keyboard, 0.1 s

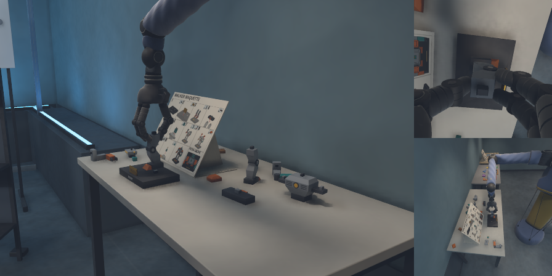R -184 276 1312, -3 100 -2, -79 -4 -61, 27, tips 0 -25 175, 15 25 177, -15 24 178. Base. Camera 437, 0 21 98, 100 0 0

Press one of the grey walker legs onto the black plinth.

> d1 f1 x15
